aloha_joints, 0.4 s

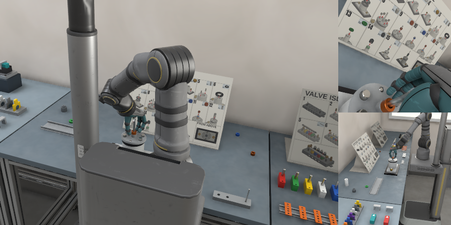R joints -57 0 -5 130 -46 53 112, 337 198 983, 0 3 -100, 87 -49 -2, 28, tips 13 19 104, 20 59 106, 5 60 105. Torso joints 562. Base. Camera -558 -126 1592, 85 19 -48, 27 -96 9
[-0.997, -0.006, -0.085, 2.272, -0.805, 0.927, 1.955, 0.35, 0.013, 0.019, 0.104, 0.020, 0.059, 0.106, 0.005, 0.060, 0.105, 0.562, 0.000, 0.000, 0.000]

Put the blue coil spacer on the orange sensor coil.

[-0.995, -0.079, -0.082, 2.225, -0.754, 1.015, 1.858, 0.34, 0.013, 0.019, 0.104, 0.020, 0.059, 0.106, 0.006, 0.060, 0.105, 0.562, 0.000, 0.000, 0.000]
